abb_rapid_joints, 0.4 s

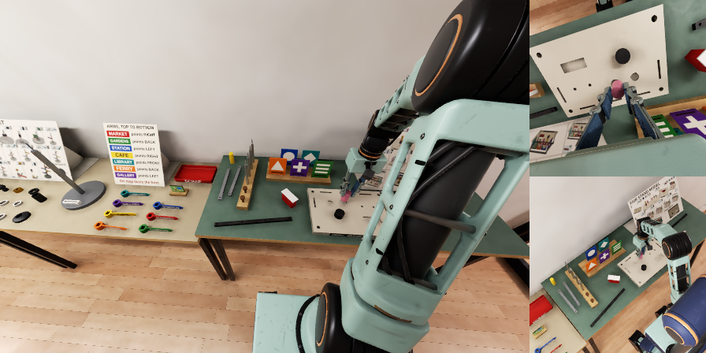R joints 14 21 -7 110 4 50 -23, 450 -152 97, 0 1 -100, 1 100 1, 25. Torso joints 280. Base. Camera 1 140 618, 70 4 -72, 6 -100 0
MoveAbsJ [14.4,20.9,-6.8,109.9,3.6,49.6,-22.8], vmax, fine, tool0;
g_MoveTo 25.1;
Set_torso [280.0];
Set_base [0.0,0.0,0.0];

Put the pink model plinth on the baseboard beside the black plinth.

MoveAbsJ [14.9,22.7,-6.9,110.8,3.6,46.7,-23.4], vmax, fine, tool0;
g_MoveTo 13.3;
